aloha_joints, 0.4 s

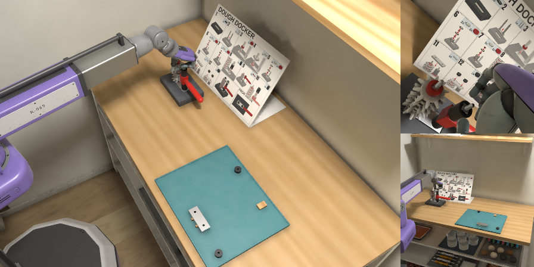R joints 6 91 173 -7 -56 11, 808 -80 134, -2 0 -100, 97 -26 -2, 18, tips 17 22 104, 17 74 105, 7 36 87, -9 31 78, -18 33 69. Torso joints 708. Base. Camera 29 -940 1172, 45 44 -78, 70 -71 0
[0.101, 1.585, 0.173, -0.121, -0.969, 0.197, 0.19, 0.017, 0.022, 0.104, 0.017, 0.074, 0.105, 0.007, 0.036, 0.087, -0.009, 0.031, 0.078, -0.018, 0.033, 0.069, 0.708, 0.000, 0.000, 0.000]

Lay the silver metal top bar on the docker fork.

[0.111, 1.633, 0.171, -0.117, -1.016, 0.189, 0.19, 0.017, 0.022, 0.105, 0.017, 0.074, 0.105, 0.006, 0.036, 0.086, -0.008, 0.030, 0.077, -0.018, 0.033, 0.071, 0.708, 0.000, 0.000, 0.000]
